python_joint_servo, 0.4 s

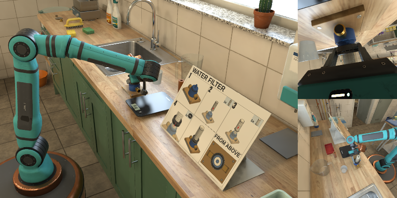R joints 31 3 105 48 99 -120, 608 -137 62, 7 82 -57, -100 9 0, 58. Base. Camera -83 -1381 771, 46 73 -50, 85 -53 0
arm.servo_j([0.540, 0.060, 1.826, 0.842, 1.730, -2.097])
arm.gripper.move(0.058)
base.move(0.000, 0.000, 0.000)

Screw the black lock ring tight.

arm.servo_j([0.564, -0.022, 1.919, 0.940, 1.516, -1.937])
arm.gripper.move(0.048)
